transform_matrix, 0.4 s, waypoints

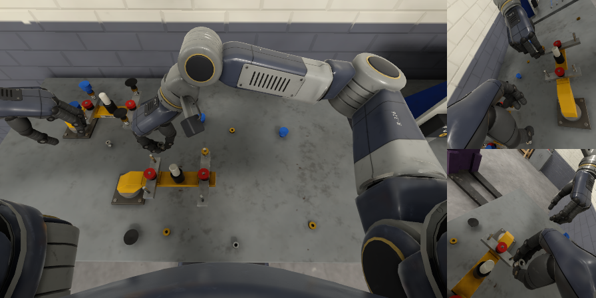R 333 148 205, -1 2 -100, -17 98 2, 6, tips 15 35 124, 23 56 125, 6 57 125, -11 43 56, -22 42 51. L 340 354 239, 1 -1 -100, -51 86 -2, 40, tips 15 -20 124, 24 -75 125, 6 -74 125, -10 -41 65, -21 -39 58. Base. Head 0 60. Camera 99 2 597, 50 0 -87, 0 -100 0
right matrix: -0.985 -0.174 -0.010 0.333 -0.174 0.985 0.017 0.148 0.007 0.018 -1.000 0.205; gripper: 0.006; thumb: 0.015 0.035 0.124; index: 0.023 0.056 0.125; middle: 0.006 0.057 0.125; ring: -0.011 0.043 0.056; little: -0.022 0.042 0.051
left matrix: -0.861 -0.508 0.011 0.340 -0.508 0.861 -0.011 0.354 -0.004 -0.015 -1.000 0.239; gripper: 0.040; thumb: 0.015 -0.020 0.124; index: 0.024 -0.075 0.125; middle: 0.006 -0.074 0.125; ring: -0.010 -0.041 0.065; little: -0.021 -0.039 0.058
base: 0.000 0.000 0.000
head: 0.000 1.048

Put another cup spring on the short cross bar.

right matrix: -0.986 -0.166 -0.002 0.336 -0.166 0.986 0.033 0.191 -0.004 0.033 -0.999 0.175; gripper: 0.000; thumb: 0.016 0.047 0.120; index: 0.022 0.050 0.123; middle: 0.006 0.051 0.122; ring: -0.010 0.043 0.056
left matrix: -0.828 -0.561 0.003 0.360 -0.561 0.828 -0.003 0.442 -0.001 -0.004 -1.000 0.245; gripper: 0.039; thumb: 0.015 -0.019 0.124; index: 0.024 -0.074 0.125; ring: -0.010 -0.040 0.066; little: -0.021 -0.039 0.060
